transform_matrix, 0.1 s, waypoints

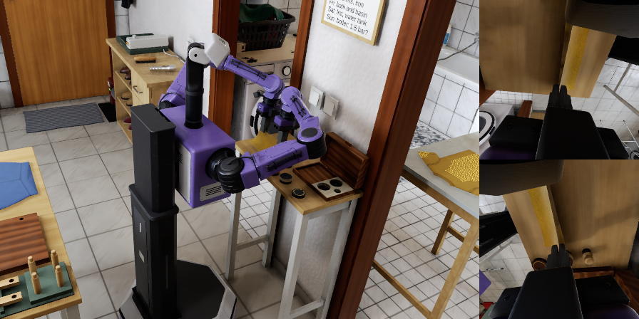R 464 -20 73, -11 1 -99, 99 -7 -11, 3. L 475 117 72, -12 0 -99, -99 7 12, 2. Base. Camera -653 -1276 1011, 50 69 -53, 83 -55 8
right matrix: 0.069 0.991 -0.112 0.464 0.998 -0.068 0.008 -0.020 0.000 -0.112 -0.994 0.073; gripper: 0.003
left matrix: -0.071 -0.990 -0.120 0.475 -0.997 0.071 0.003 0.117 0.005 0.120 -0.993 0.072; gripper: 0.002
base: 0.000 0.000 0.000

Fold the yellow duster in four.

right matrix: 0.069 0.976 -0.205 0.519 0.998 -0.068 0.012 -0.027 -0.002 -0.205 -0.979 0.020; gripper: 0.006
left matrix: -0.071 -0.975 -0.208 0.528 -0.997 0.070 0.011 0.114 0.004 0.209 -0.978 0.020; gripper: 0.005
